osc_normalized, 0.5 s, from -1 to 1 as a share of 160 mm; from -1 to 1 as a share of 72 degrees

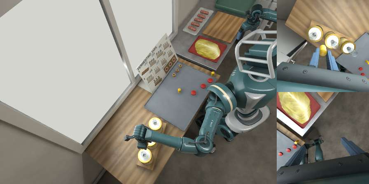R 379 -335 285, 0 0 -100, -17 -99 0, 110. L 83 700 310, 0 -1 -100, 77 -64 1, 22. Base. Camera -214 710 1400, 49 -11 -87, -49 -86 -16

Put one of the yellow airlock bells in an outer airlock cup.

[0.000, 0.000, 0.000, 0.000, 0.000, 0.000, -1.00, -0.142, 0.239, -0.186, 0.000, 0.000, 0.000, 0.71, 0.000, 0.000, 0.000]
